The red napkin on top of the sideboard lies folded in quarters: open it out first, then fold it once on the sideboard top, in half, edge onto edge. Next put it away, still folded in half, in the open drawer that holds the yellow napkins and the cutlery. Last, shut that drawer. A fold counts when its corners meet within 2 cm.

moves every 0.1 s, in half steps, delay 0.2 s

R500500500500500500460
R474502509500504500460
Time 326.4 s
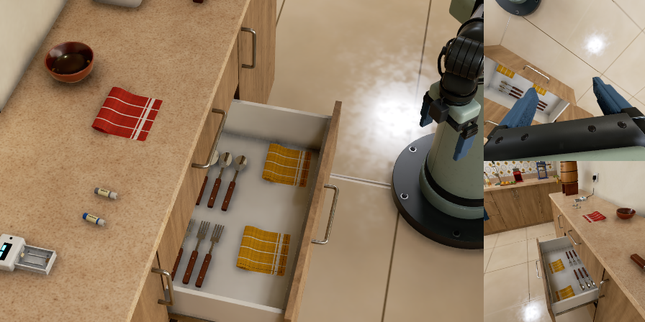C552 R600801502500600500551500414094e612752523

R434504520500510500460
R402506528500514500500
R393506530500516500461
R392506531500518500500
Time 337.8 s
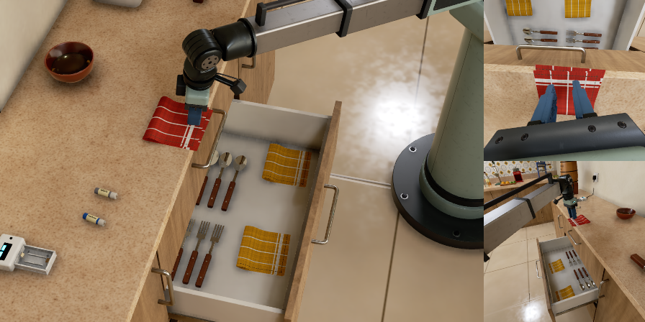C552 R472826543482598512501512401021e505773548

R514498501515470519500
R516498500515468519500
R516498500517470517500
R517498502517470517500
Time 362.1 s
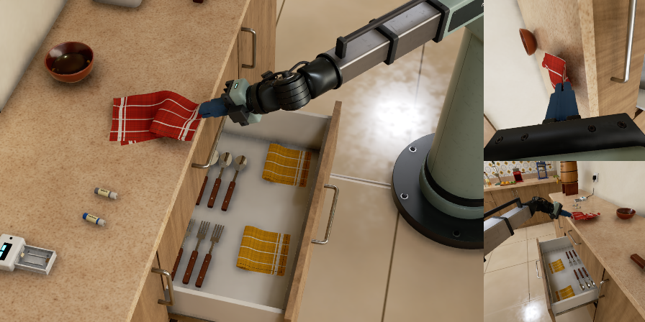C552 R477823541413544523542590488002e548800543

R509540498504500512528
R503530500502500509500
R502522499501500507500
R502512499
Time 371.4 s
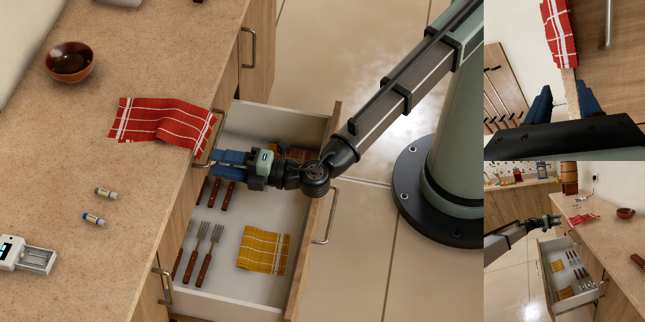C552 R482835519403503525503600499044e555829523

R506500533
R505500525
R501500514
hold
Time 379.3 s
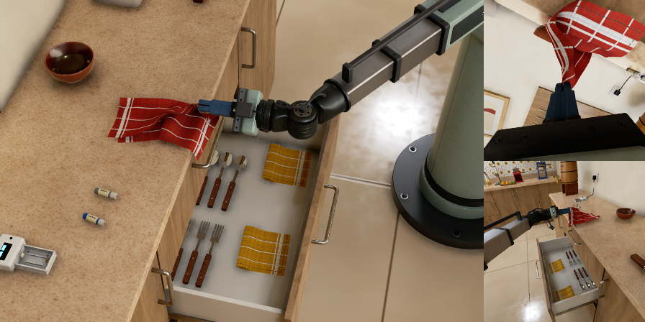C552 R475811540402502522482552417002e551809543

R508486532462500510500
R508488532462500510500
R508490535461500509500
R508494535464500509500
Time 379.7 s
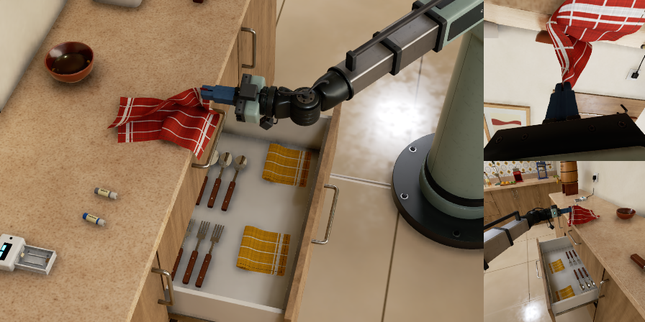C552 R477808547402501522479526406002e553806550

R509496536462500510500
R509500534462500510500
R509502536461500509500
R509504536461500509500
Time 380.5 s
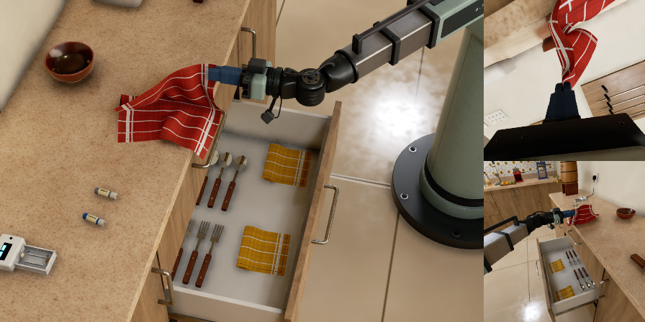C552 R480809561402499521480471407002e557808563

R508514532462500510500
R507518531462500510500
R507522528461500509500
R507526528462500507500
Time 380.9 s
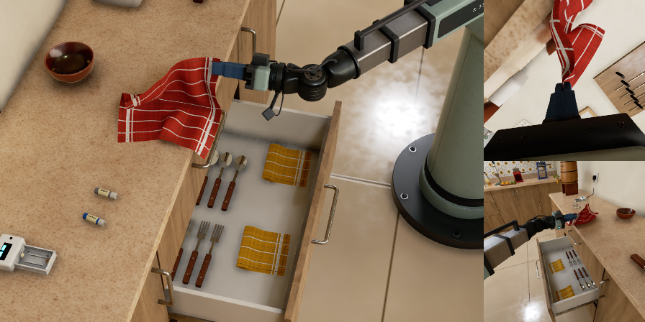C552 R482812568402498522483445418002e559811569

R508528529464500509500
R507534531462500510500
R506540529464500509500
R506542526475500505500
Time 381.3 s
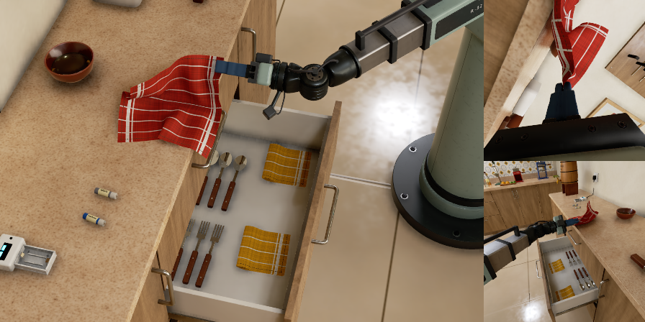C552 R484818574403497522488424436002e561816574

R510544525488500502500
R512542524
R513536523
R514524520
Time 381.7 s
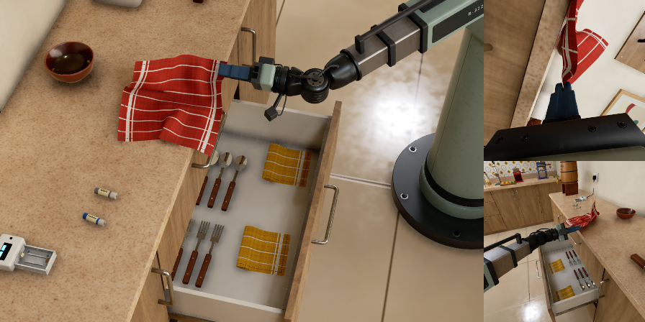C552 R486826579403497522490417445002e563823578

R513514516
hold
R503504503
hold
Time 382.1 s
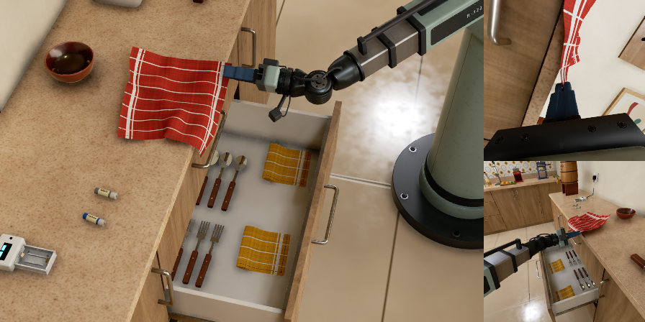C552 R488830582403497522490417445002e565826581

hold
hold
hold
hold
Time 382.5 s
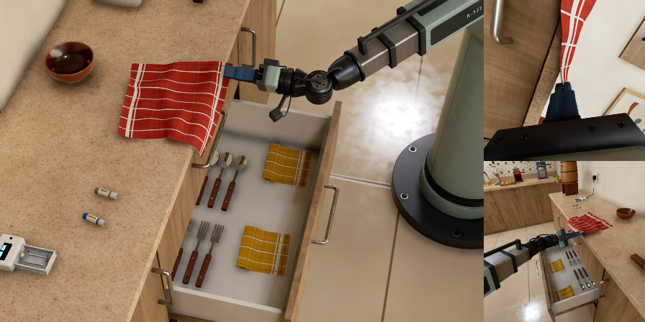C552 R488830582403497523489417445002e565826581

hold
hold
hold
R500500500500500500520
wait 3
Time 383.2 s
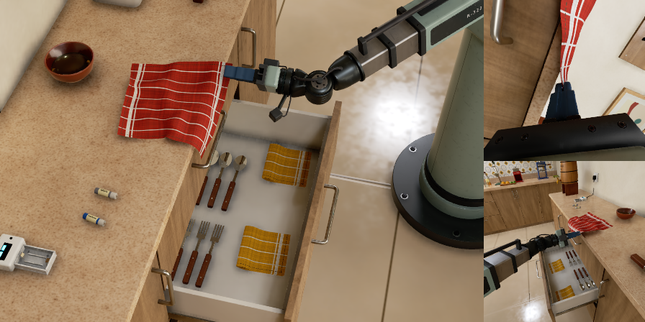C552 R488830582403497523489417445003e565826581

hold
hold
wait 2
R504498499500500500508
R513498497
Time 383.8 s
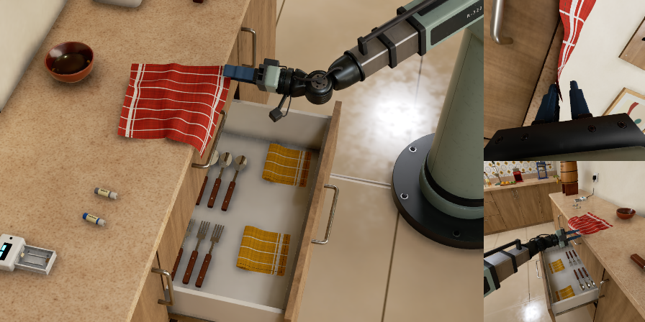C552 R488830582403497523489417445022e565826581

R521494494
R526492491
R524488491501498494540
R517484489503494485540
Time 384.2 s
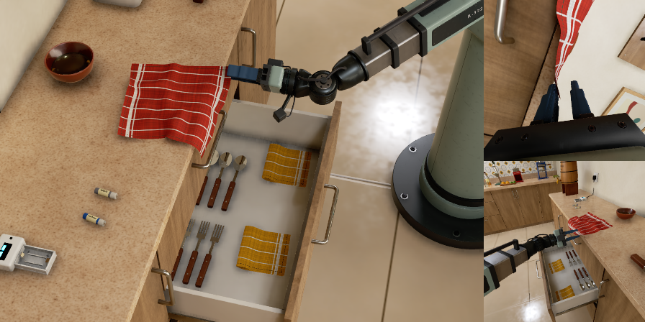C552 R492829581403497523489417445030e569825580

R507478487507488474540
R499474486509486470540
R491474486509484467538
R487474484508484465500
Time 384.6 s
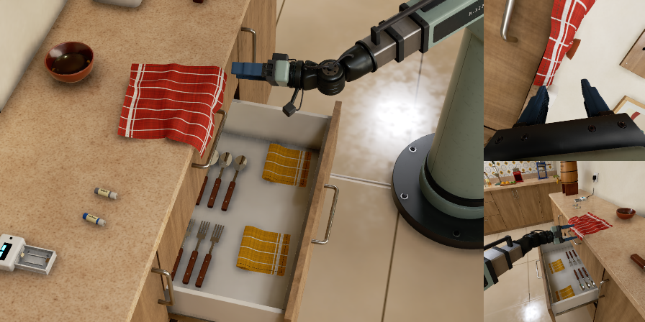C552 R494825579402512517481422441066e571815582

R489474486509484467500
R489474486509484467500
R489474486509484467500
R487474484508484465500
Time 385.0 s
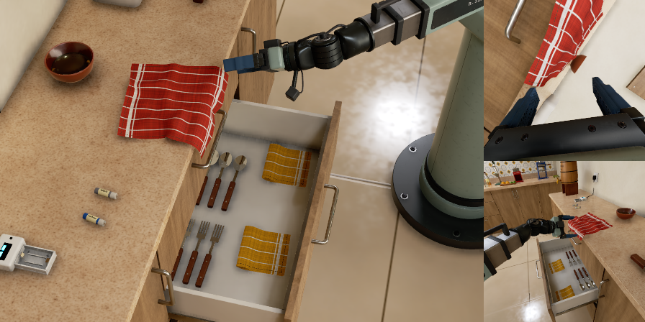C552 R491820576406534507470431434094e567800584

R487478484509484467500
R483480485509484467500
R476482483509484467500
R469484484508484465500
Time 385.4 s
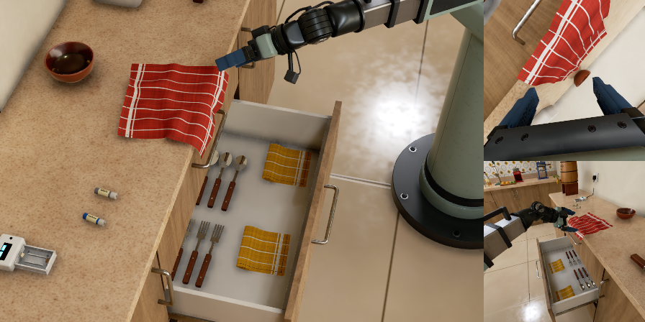C552 R489815573417555500463444426094e559785584

R465486485508484465500
R466488487509484467500
R465488485509484467500
R465490485509484467500
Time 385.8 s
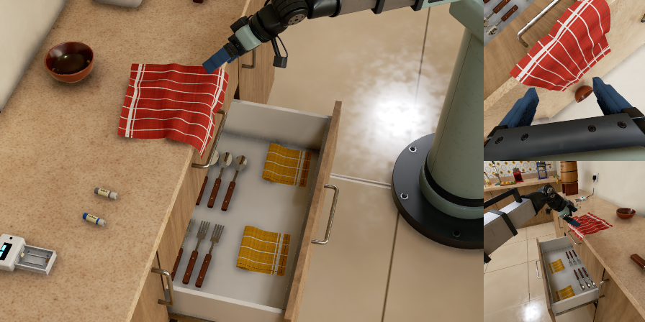C552 R482812570433574495460458419094e543773583

R465488485509484467500
R465488485508484465500
R465488485508484465500
R465488485509484467500
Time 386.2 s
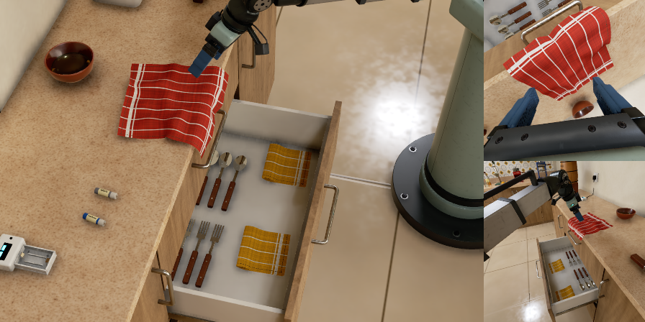C552 R475809567453588494461473412094e524764580

R466488487509486467500
R466488487509486467500
R465488485508484465500
R466488484508484465500
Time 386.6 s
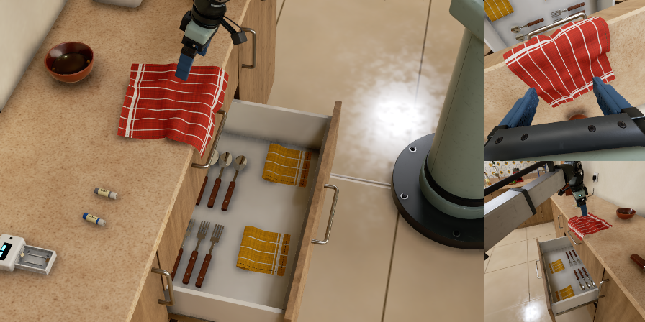C552 R468807564476597495466487407094e504756575

R470490488509486470500
R477492490507490477500
R485494494504494486500
R492498496
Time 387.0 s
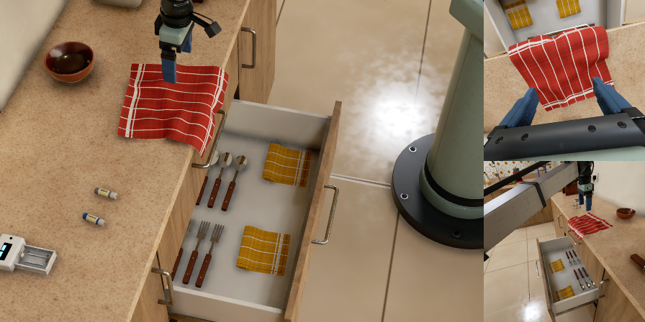C552 R461804561497600499474499403094e486752570

hold
hold
hold
R473528504500494500500
R444554510500490500500
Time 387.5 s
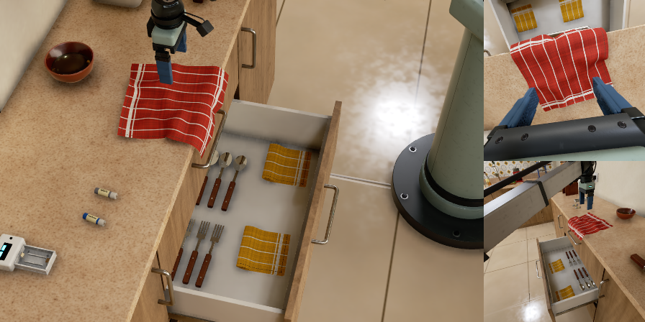C552 R460804561500600500475500403094e483752569

R428570512500488500500
R434566510500488500500
R439566508500488500500
R449564508500488500500
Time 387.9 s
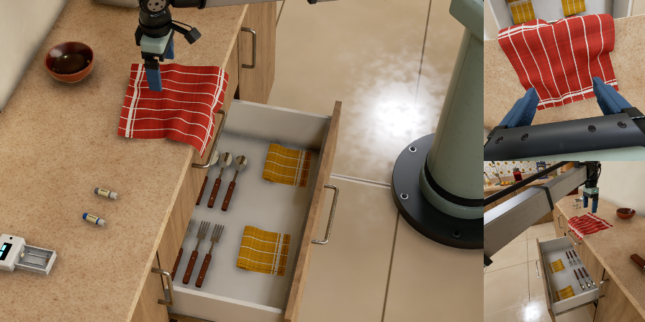C552 R450815563500600500482500402094e471763571

R467558506
R481550502
R493540501
R497532500
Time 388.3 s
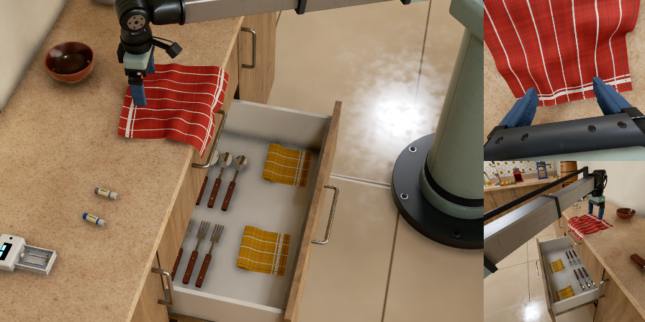C552 R441827564500600500488500401094e464774572

R500524500
R500518500
R500510500
hold
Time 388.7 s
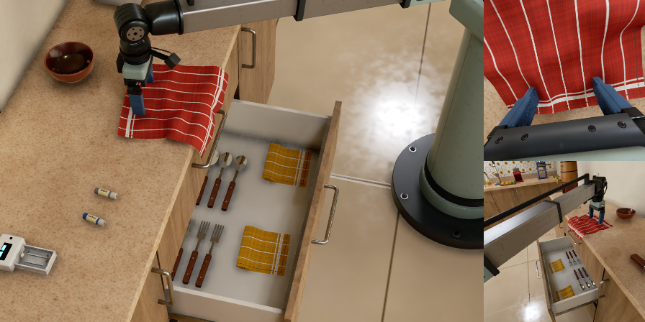C552 R440834564500600500488500401094e464779572

hold
hold
R491504502500504500500
R483504504500510500500
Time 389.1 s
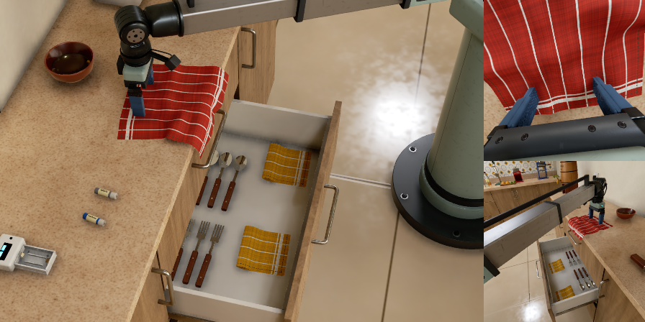C552 R440834564500600500488500401094e464779572

R477504506500512500500
R477504506500514500500
R477504506500514500500
R480502504500512500500
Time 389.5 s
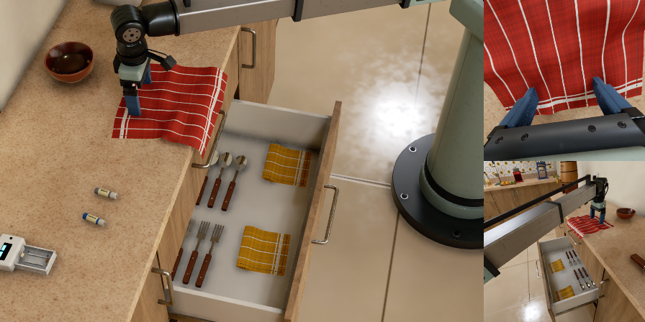C552 R437834565500600500482500402094e460779573

R484496503500508500500
R491488502
R501472502
R512460498
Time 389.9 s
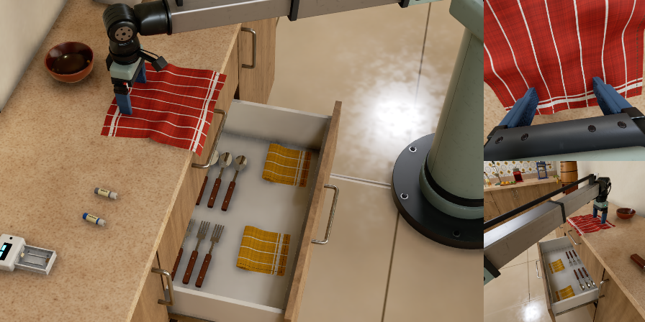C552 R433834566500600500475500403094e457778573

R528448493
R545440489
R565434485
R579432483
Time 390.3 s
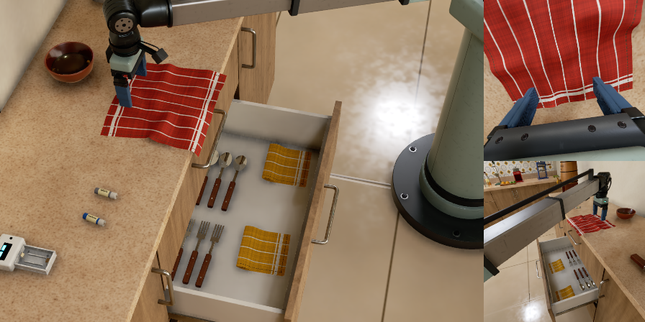C552 R437825565500600500475500403094e462769572

R582434480
R580436481
R565448485
R552458488
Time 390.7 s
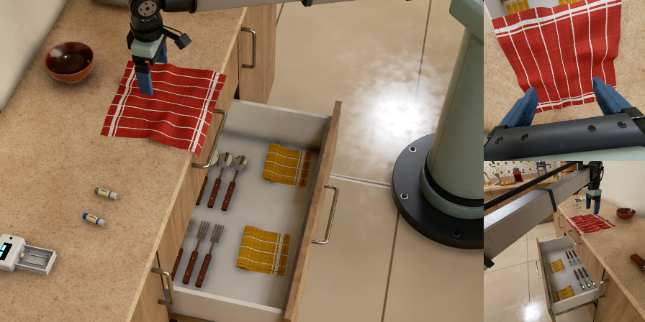C552 R452811561500600500475500403094e477757569

R528478493
R510492497
hold
R500500500500498500500
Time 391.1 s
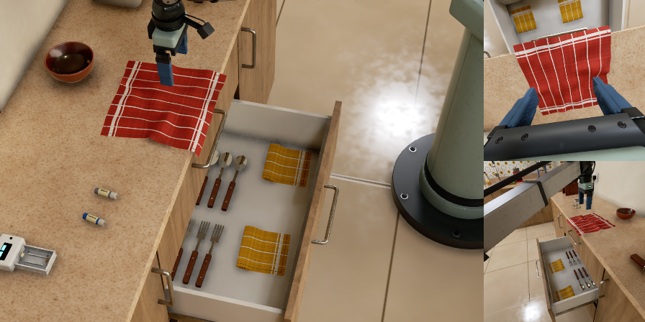C552 R461804559500600500475500403094e484752568

hold
hold
R510510497506490508460
R523518494511478514460
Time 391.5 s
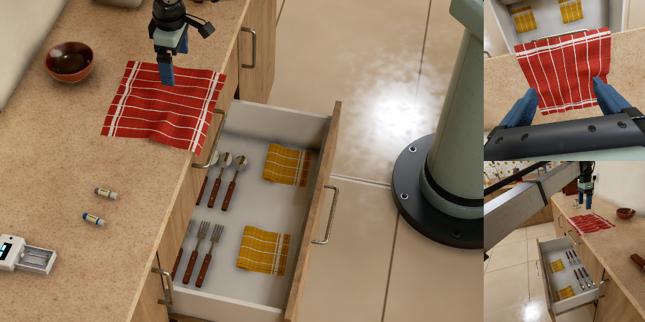C552 R461804559500600500475500403094e484752568

R532522492517470517460
R527522496517470517500
R528522493518470519460
R528520493515472519460
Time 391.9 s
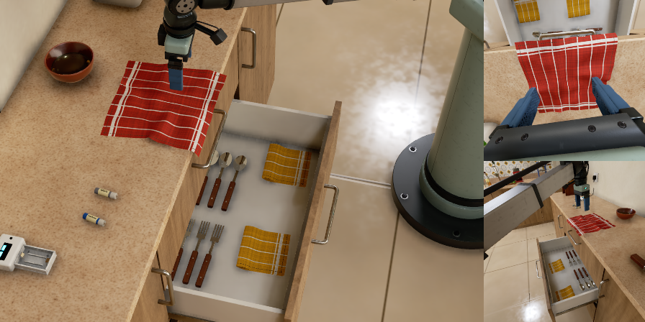C552 R466808558490599508490507401082e496756563

R529520492515472519462
R529522492515470519500
R529524492518470519500
R528522493517472517500
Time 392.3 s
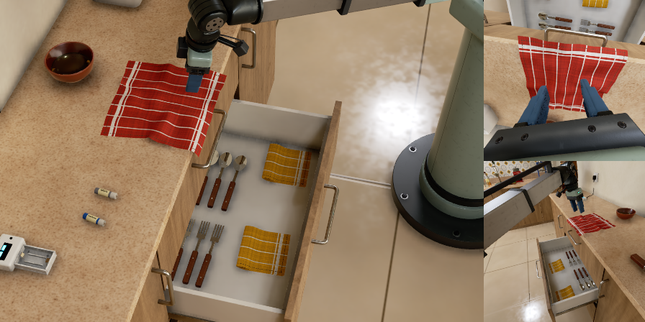C552 R472812557475596515509518402046e510762558

R528522493515472519500
R528522493515472519500
R529522492515470519500
R528522493517470517500
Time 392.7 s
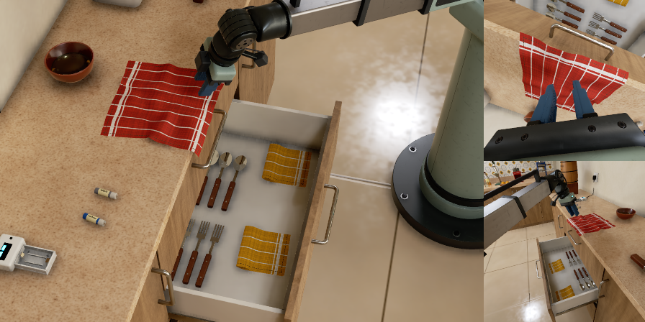C552 R477817555459589519526531409030e524770556

R529520494517472517500
R529522492515472519500
R523522494515472519500
R521522494519472518500
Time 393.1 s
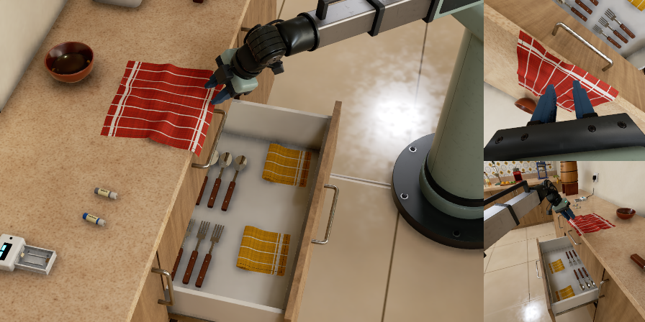C552 R483821554444581519539546420030e538779556

R512520496524476517500
R506520498527480514500
R502518499528482516500
R500518500528484516500
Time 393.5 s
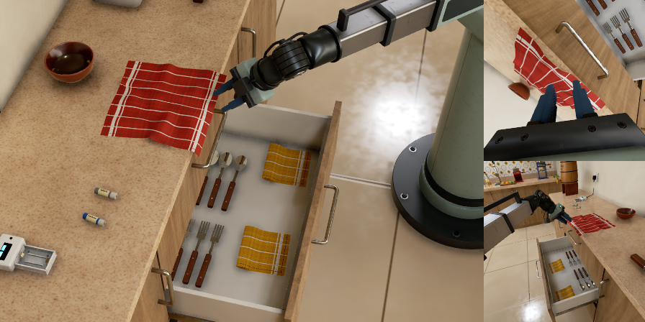C552 R487825553432570519546562436030e547788555

R498518501530484514500
R498520501530482514500
R500518500531482516500
R500518500531482516500
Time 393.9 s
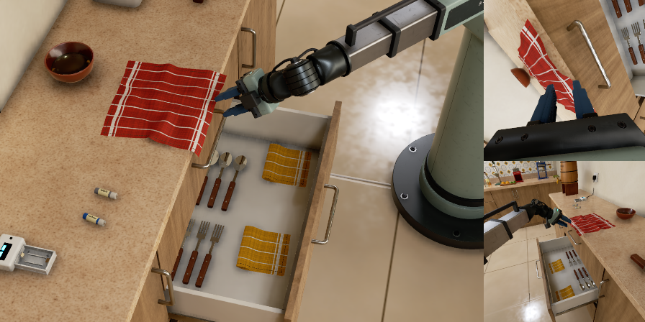C552 R486829553422558524545578456030e552797553

R497516500528482516500
R496518501528482516500
R493514503522488511500
R487512503515492506500
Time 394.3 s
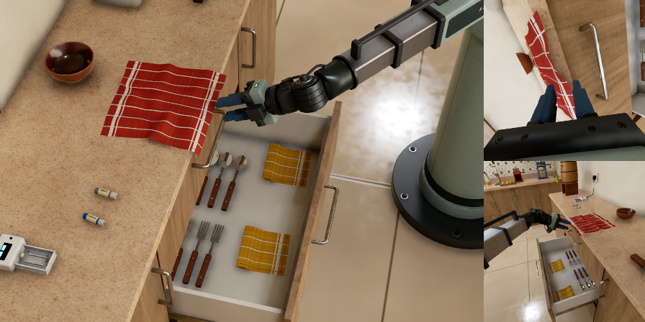C552 R486833553413544524540590480030e556807554

R481506505508496504500
R477504506
R475502507
R477502506
